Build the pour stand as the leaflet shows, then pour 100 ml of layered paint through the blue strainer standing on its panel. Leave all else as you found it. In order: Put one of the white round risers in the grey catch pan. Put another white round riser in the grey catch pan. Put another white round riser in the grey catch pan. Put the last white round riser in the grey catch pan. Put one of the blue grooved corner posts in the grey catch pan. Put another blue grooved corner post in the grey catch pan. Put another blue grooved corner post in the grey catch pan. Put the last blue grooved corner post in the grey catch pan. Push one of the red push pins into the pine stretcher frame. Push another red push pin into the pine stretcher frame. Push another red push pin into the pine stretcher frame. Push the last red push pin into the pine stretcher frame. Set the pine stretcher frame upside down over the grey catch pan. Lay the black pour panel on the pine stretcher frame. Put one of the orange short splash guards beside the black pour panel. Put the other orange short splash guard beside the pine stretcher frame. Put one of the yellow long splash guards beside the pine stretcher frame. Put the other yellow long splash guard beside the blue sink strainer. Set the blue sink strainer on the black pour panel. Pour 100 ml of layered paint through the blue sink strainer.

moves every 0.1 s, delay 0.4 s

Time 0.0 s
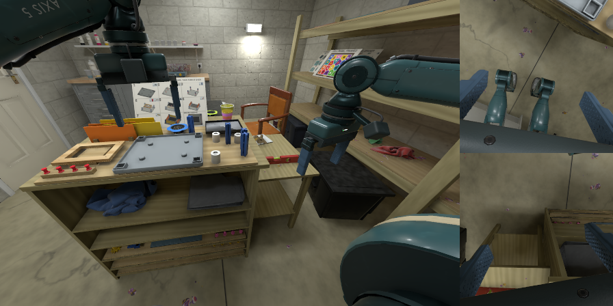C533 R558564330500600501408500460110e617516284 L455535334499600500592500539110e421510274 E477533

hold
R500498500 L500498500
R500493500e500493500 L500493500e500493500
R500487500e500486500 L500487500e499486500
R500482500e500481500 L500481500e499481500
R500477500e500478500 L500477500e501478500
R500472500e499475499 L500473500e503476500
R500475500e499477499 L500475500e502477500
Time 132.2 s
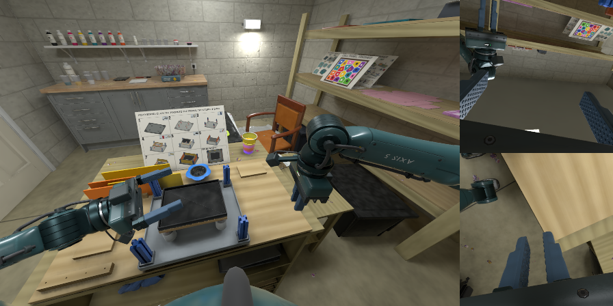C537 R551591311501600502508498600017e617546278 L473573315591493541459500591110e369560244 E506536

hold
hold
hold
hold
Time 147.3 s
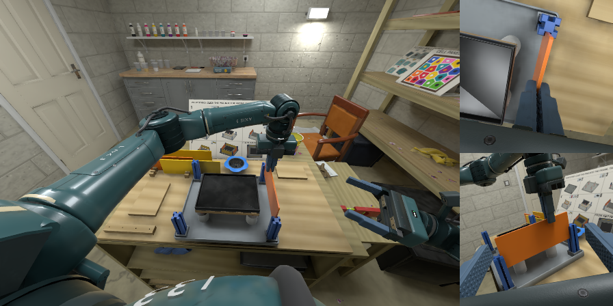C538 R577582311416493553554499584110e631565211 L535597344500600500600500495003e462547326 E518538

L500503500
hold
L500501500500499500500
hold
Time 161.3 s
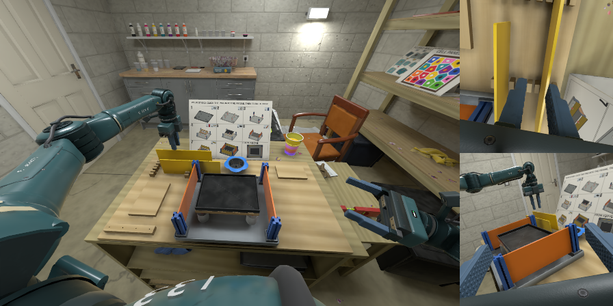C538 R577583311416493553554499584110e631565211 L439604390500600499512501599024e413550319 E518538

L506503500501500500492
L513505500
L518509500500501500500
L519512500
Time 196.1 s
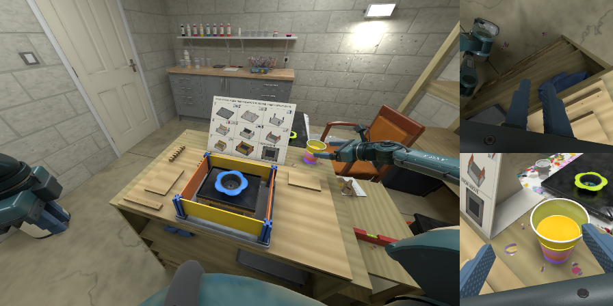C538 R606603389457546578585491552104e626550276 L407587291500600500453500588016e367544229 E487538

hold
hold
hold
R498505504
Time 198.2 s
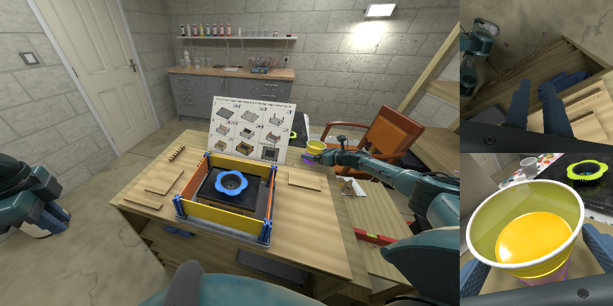C538 R604622406458542580588500547104e609568296 L407587292500600500453500588016e367544229 E487538

R500500500500500500495
hold
R500500500500500500495
hold
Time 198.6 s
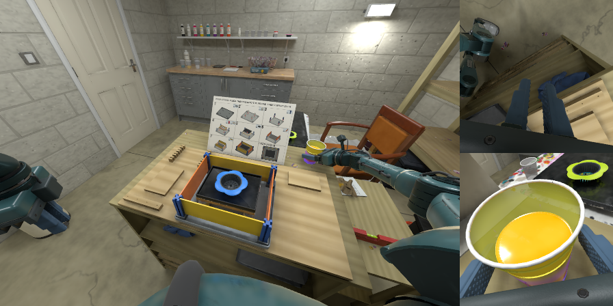C538 R604622406458542580588500547094e609568296 L407587292500600500453500588016e367544229 E487538

R500500500500500500495
hold
R500500500500500500495
hold
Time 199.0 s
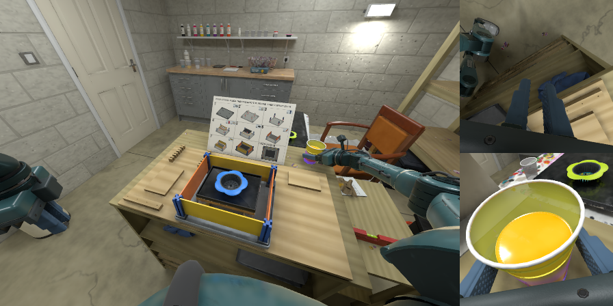C538 R604622406458542580588500547084e609568296 L407587291500600500453500588016e367544229 E487538

R500500500500500500495
hold
R500500500500500500495
hold
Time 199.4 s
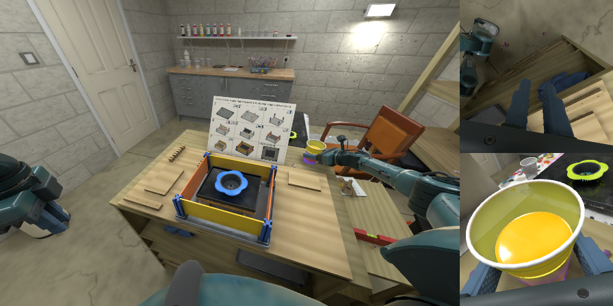C538 R604622406458542580588500547074e609568296 L407587291500600500453500588016e367544229 E487538

R500500500500500500495
R500500500500500500505
hold
R500500500500500500505
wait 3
R500496499
R498491498500499500500
R492482495501497500500
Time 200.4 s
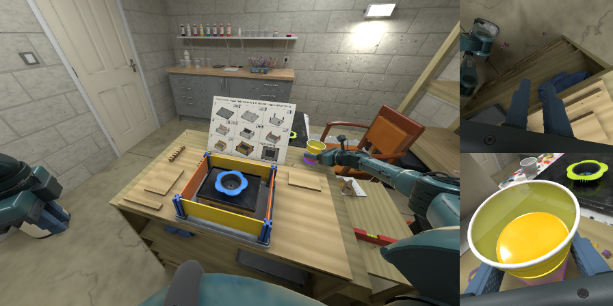C538 R604622406458542580588500547067e609568296 L407587291500600500453500588016e367544229 E487538

R484476490501494501500
R477470485500490501500
R472468481500488500500
R469468479500487500500
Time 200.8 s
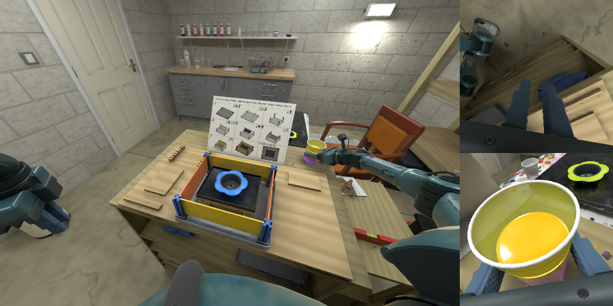C538 R603619405457542580588499548067e610567295 L407587291500600500453500588016e367544229 E487538

R467470479500486500500
R465475477500485500500
R462479475500485501500
R461482474500484501500
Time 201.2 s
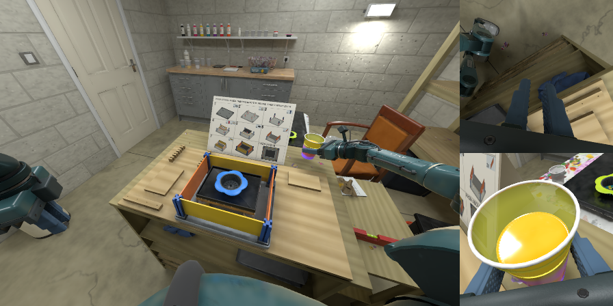C538 R593607398446542573580499560067e618559289 L407587291500600500453500588016e367544229 E487538

R460484473500483500500
R460485473500483500500
R461485473500483501500
R461485473500483501500
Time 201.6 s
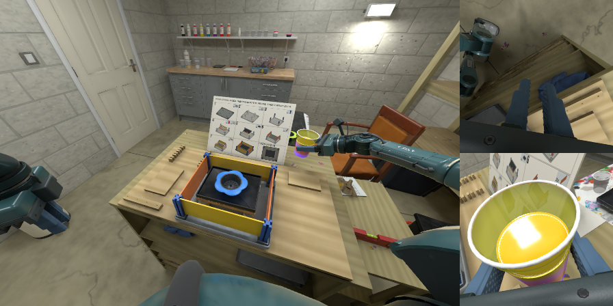C538 R577597388431542559565500576067e622553284 L407587291500600500453500588016e367544229 E487538

R461486472500483500500
R462486472500483500500
R462485473500484500500e496495508
R461486473500484500500
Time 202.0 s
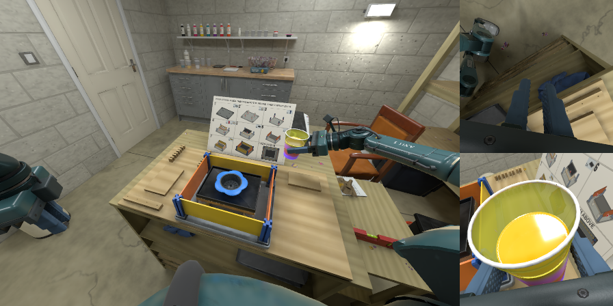C538 R559590376418542539543500590067e623552284 L407587291500600500453500588016e367544229 E487538

R462488472500483501500
R463495472500483501500
R463501473500484500500
R463507472500484500500
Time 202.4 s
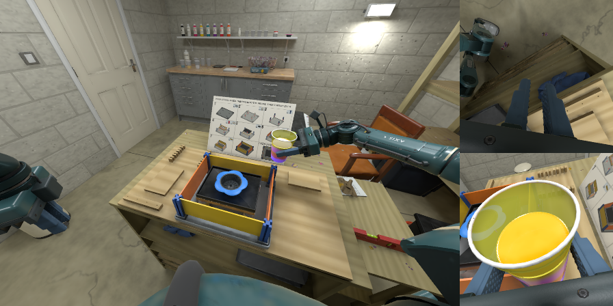C538 R542584364411543517519499598067e621550286 L407587291500600500453500588016e367544229 E487538

R466510474500485500500
R475509480500488500500
R484506487500492500500
R492502494
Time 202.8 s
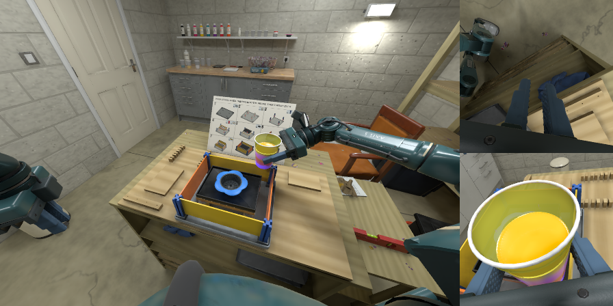C538 R525583351410542494493500600067e617552292 L407587291500600500453500588016e367544229 E487538

R498500498
hold
hold
R501500501501500498500
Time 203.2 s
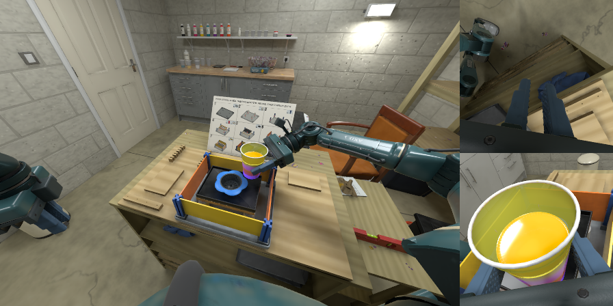C538 R515587344412543480478500598067e612555298 L407587291500600500453500588016e367544229 E487538

R502501501502500494500
R502501500502500489500
R502502500503500485500
R502502500504500483500
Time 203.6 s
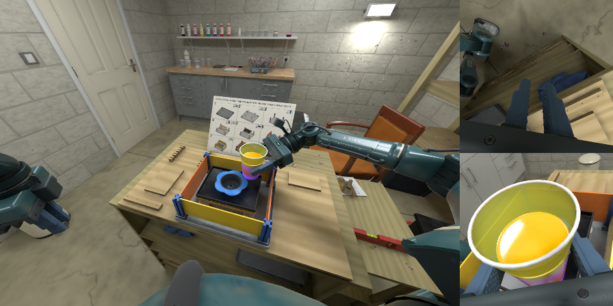C538 R515587344412543480478500598067e612555298 L407587291500600500453500588016e367544229 E487538

R503501501504500482500
R503500501504500482500e493482509
R502500501504500483500 Le499497499
R501500500504500483500
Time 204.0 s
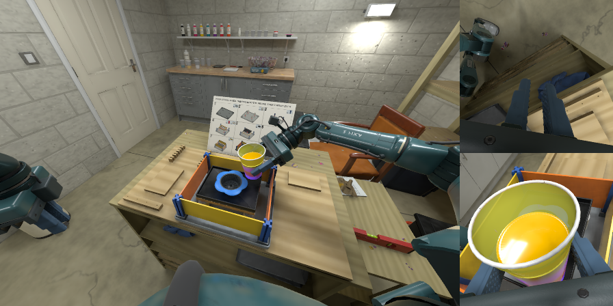C538 R516588344421559482478500597067e611551299 L407587291500600500453500588016e367544229 E487538

R501500500504500483500
R501501501504500485500
R500500501503500489500
R500500500502500492500
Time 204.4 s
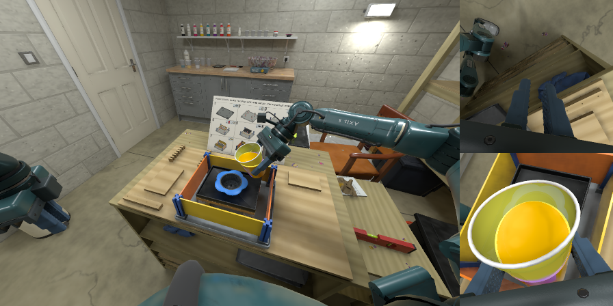C538 R517588344440579487478500598067e608544303 L407587292500600500453500588016e367544229 E487538

R501501499501500494500
R500500499501500495500
R500500500502500495500
R500500500502500495500
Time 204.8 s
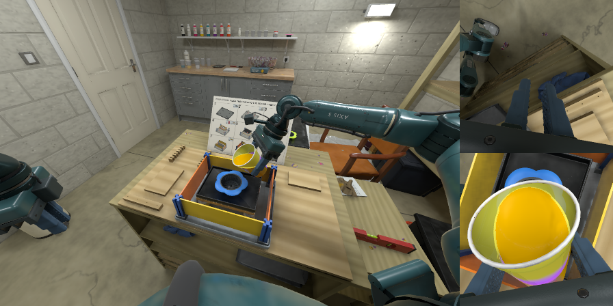C538 R517589344457590491478499598067e603539307 L407588291500600500453500588016e367544228 E487538

R500500500501500495500
R501500500501500494500
R502501500501500494500
R501500500501500495500
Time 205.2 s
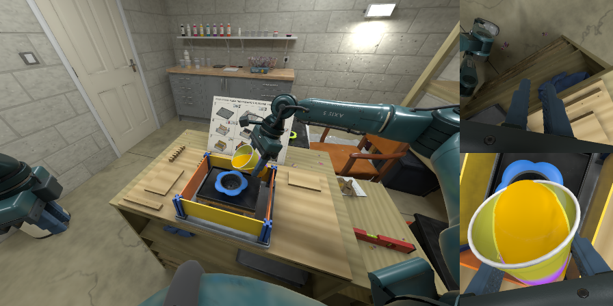C538 R517590344465593493478499598067e600538309 L407588291500600500453500588016e367544228 E487538

R501500501501500495500
R501500501501500495500
R501500500501500495500
R500500500502500495500
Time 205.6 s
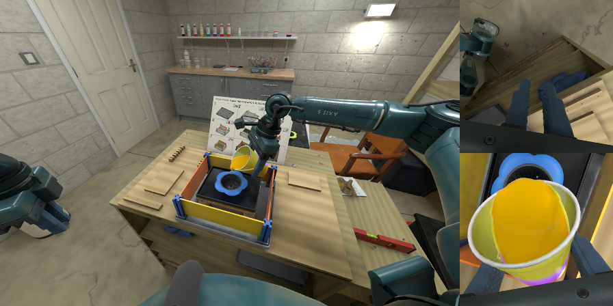C538 R518590344473596495478499598067e598536310 L407588291500600500453500588016e367544228 E487538

R500500500502500495500
R501500500501500494500
R501500500501500494500
R500500500501500495500
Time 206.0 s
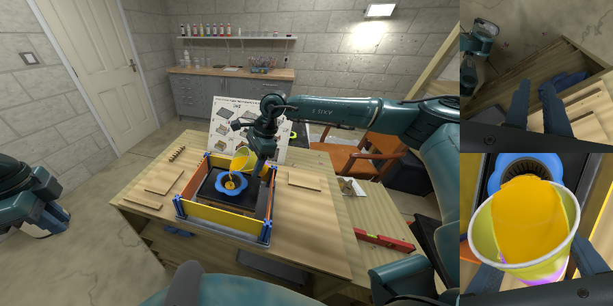C538 R518591344481598496478499598067e595535312 L407588291500600500453500588016e367544228 E487538

R500500500501500495500
R500499500501500495500
R500499500501499495500
R500500500501500495500
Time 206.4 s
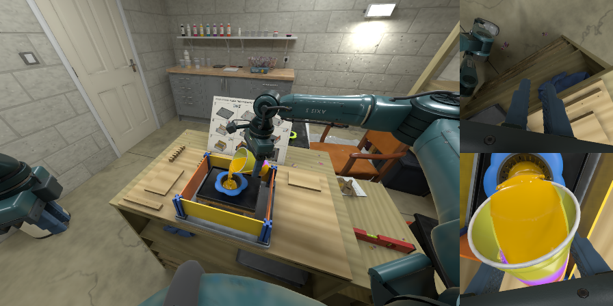C538 R518591344489599498478499598067e592533314 L407588291500600500453500588016e367544228 E487538

R501500500501500496500
R501500500501500497500
R500500499501500499505
hold
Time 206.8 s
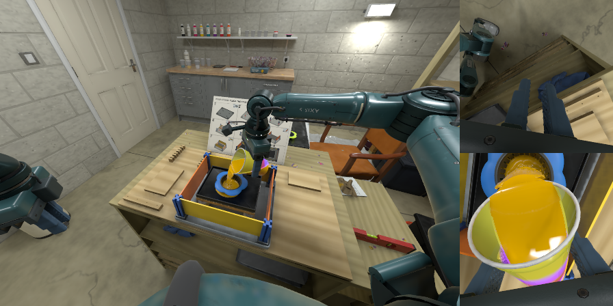C538 R518591344497600500477500597067e589532315 L407588291500600500453500588016e367544229 E487538

R500499500500500500500
hold
hold
hold
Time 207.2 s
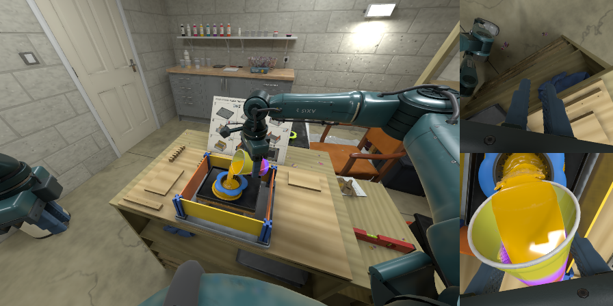C538 R518591344500600501478499597067e587531316 L407588291500600500453500588016e367544228 E487538

hold
hold
hold
hold
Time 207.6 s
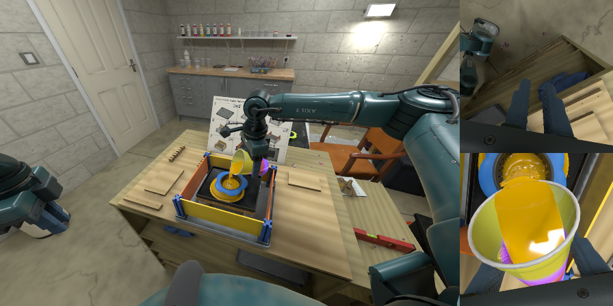C538 R518591344500600501478499597067e587531316 L407588291500600500453500588016e367544229 E487538

hold
hold
hold
hold
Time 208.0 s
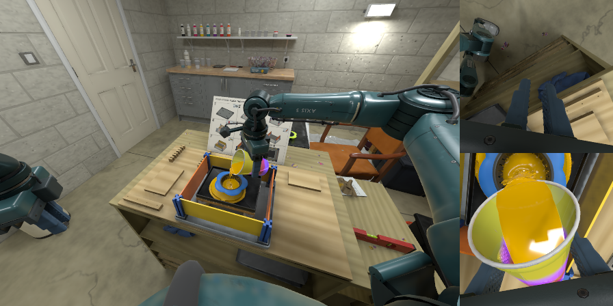C538 R518591344500600501478499597067e587531316 L407588291500600500453500588016e367544228 E487538

hold
hold
hold
hold
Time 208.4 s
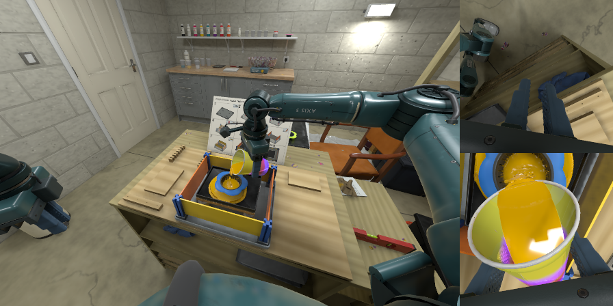C538 R518591344500600501478499597067e587531316 L407588291500600500453500588016e367544228 E487538

hold
hold
hold
hold
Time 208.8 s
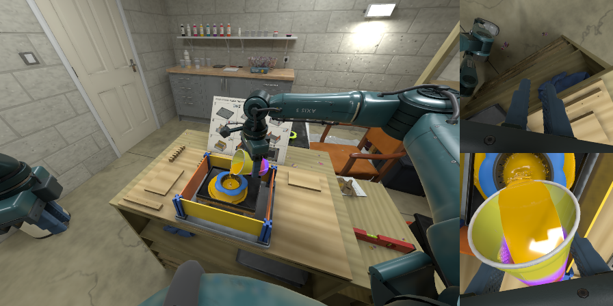C538 R518591344500600501478499597067e587531316 L407588291500600500453500588016e367544228 E487538

hold
hold
hold
hold
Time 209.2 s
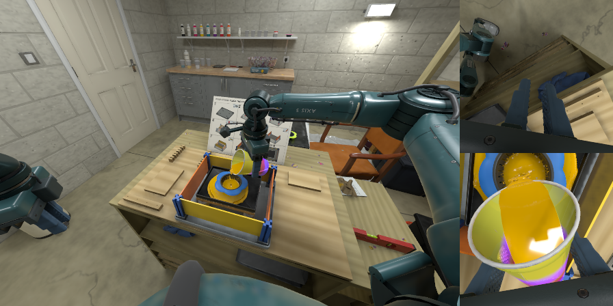C538 R518591344500600501478499597067e587531316 L407588291500600500453500588016e367544228 E487538

R500499500499500504500
R499498500498500508500
R499498500497500513500
R499498499496500517500
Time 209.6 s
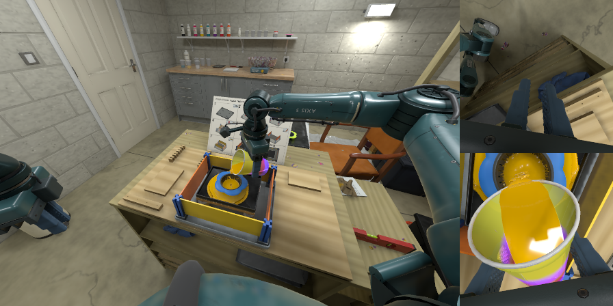C538 R518591344500600501478499597067e587531316 L407588291500600500453500588016e367544228 E487538

R499497499496500518500
R498496499496500518500
R498496500495500519500
R499497500495500519500
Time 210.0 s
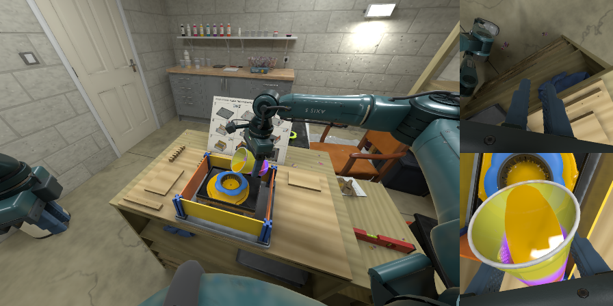C538 R518591344485599497478499597067e592533314 L407588291500600500453500588016e367544228 E487538

R499498500496500518500
R499498500496500518500
R499498499496500518500
R498499499496500519500
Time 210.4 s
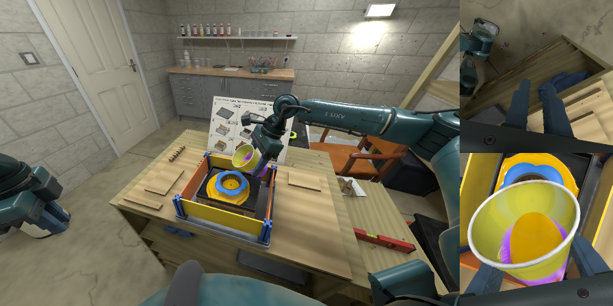C538 R517589344458590491478500597067e601539308 L407588291500600500453500588016e367544228 E487538

R498499500496500519500
R498498500495500518500
R497497499495500518500e505511493
R497497499496500517500
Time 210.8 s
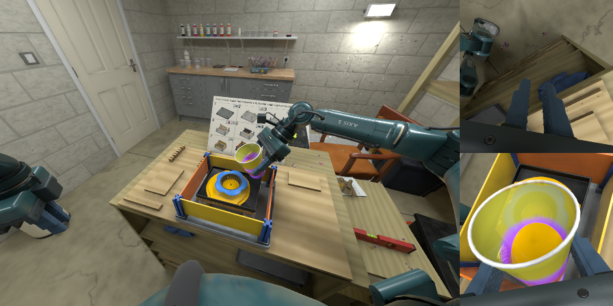C538 R517589344435575486478499597067e608545303 L407588291500600500453500588016e367544228 E487538

R498498499497500513500
R498498499498500509500
hold
hold
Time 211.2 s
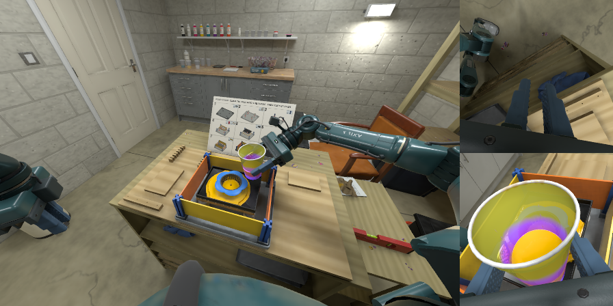C538 R516588344417552481478500598067e611552299 L407588292500600500453500588016e367544228 E487538

hold
hold
hold
hold
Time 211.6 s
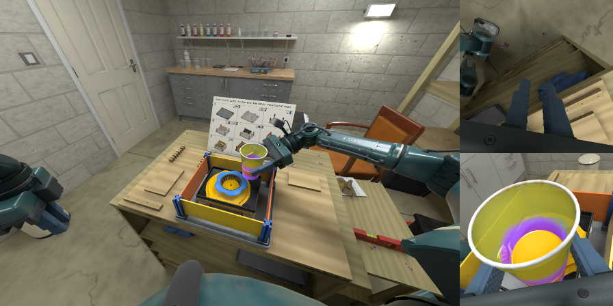C538 R515587344412543480478499598067e612555298 L407588291500600500453500588016e367544228 E487538

hold
hold
hold
R501499501
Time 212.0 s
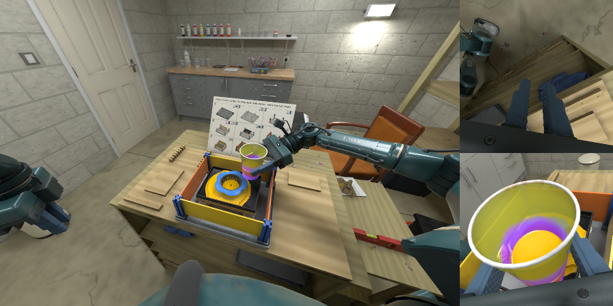C538 R515588344412543480478499598067e612555298 L407588291500600500453500588016e367544228 E487538

R507497505500503501500
R514494511500506501500
R525490518500511500500
R534487525500515500500
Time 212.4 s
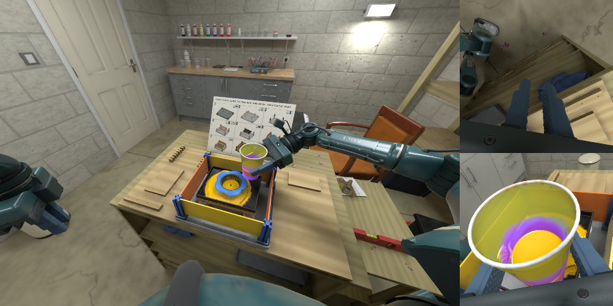C538 R515588344412543480478500598067e612555298 L407588291500600500453500588016e367544228 E487538

R538490528500517500500
R539496529500517500500
R540504530500518500500
R540510530500518500500
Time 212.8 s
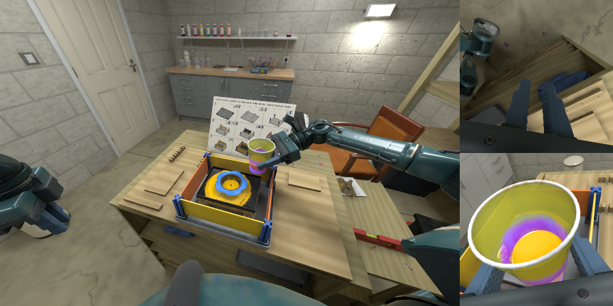C538 R524584350410542492491499600067e615554295 L407588291500600500453500588016e367544228 E487538

R540512530500518500500
R541513529500517500500
R541514529500517500500
R541513529500518500500e502499498
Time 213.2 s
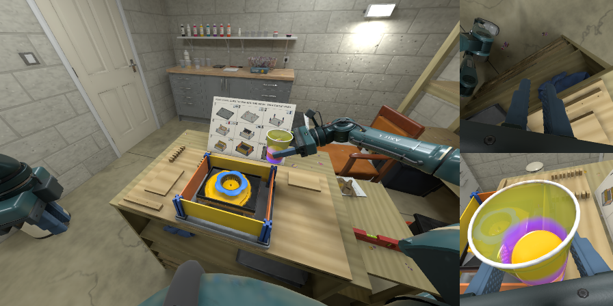C538 R541584363411542516517499599067e620551287 L407588291500600500453500588016e367544228 E487538

R541513529500518500500e501499499
R542513529500518500500
R542514529500518499500
R541515528500518499500
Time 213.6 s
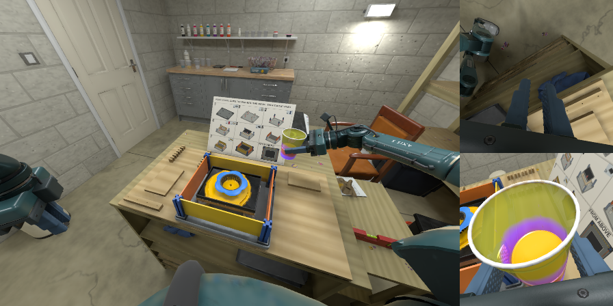C538 R559590376418542538542500591067e622552284 L407588291500600500453500588016e367544228 E487538

R539518527500517500500
R537523525500516500500
R535528524501515500500
R533531522501514500500
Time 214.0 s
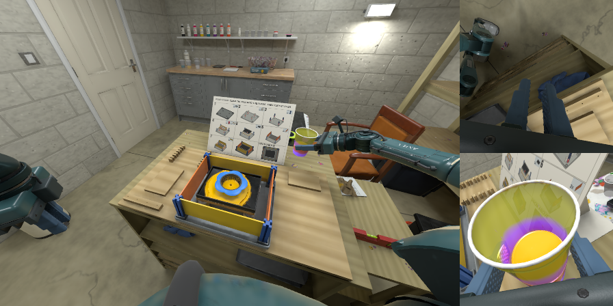C538 R578595389431542559565500576067e622552284 L407588291500600500453500588016e367544228 E487538

R530532519500512500500
R525531516500510500500
R516527511500507500500
R507522505500504500500
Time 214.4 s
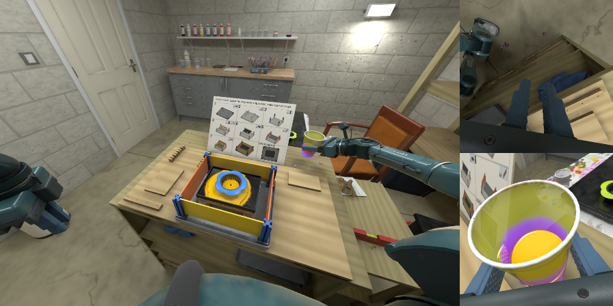C538 R594606400447542574581500558067e619558288 L407588291500600500453500588016e367544228 E487538

R502514502
R500507501
R500502500
hold
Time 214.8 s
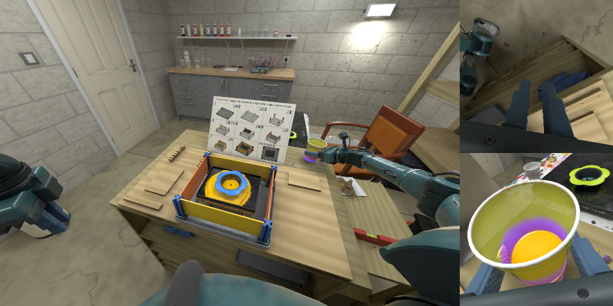C538 R604619406457542580588500547067e611567294 L407588291500600500453500588016e367544228 E487538

hold
hold
hold
R500501500500500500537
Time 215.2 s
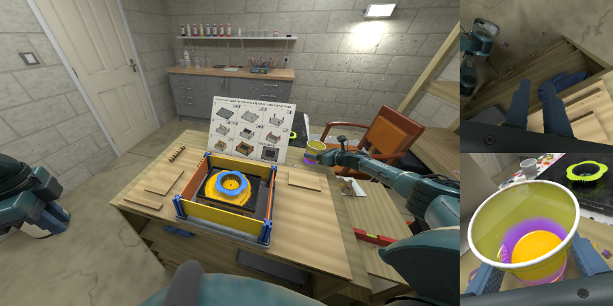C538 R604622406458541581588500547067e608570296 L407588291500600500453500588016e367544229 E487538

hold
hold
hold
hold
